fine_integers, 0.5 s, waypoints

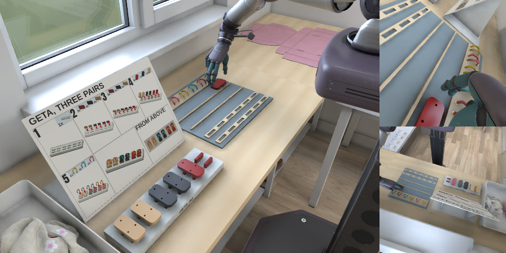R 574 -234 48, -1 0 -100, 8 100 0, 94, tips 15 -8 124, 24 101 126, 6 101 125, -10 40 66, -21 39 59. Base. Camera 58 839 703, 41 -67 -61, -85 -52 0
57412,-23352,4836,-1285,-31306,-65,9449,1521,-810,12429,2351,10136,12552,611,10142,12533,-973,4020,6604,-2098,3923,5943,0,0,0

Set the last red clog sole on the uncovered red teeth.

57337,-23343,2163,-1298,-31339,-60,9433,1443,-792,12435,2348,10132,12553,608,10188,12532,-978,4060,6584,-2160,3934,5898,-2,6,-1
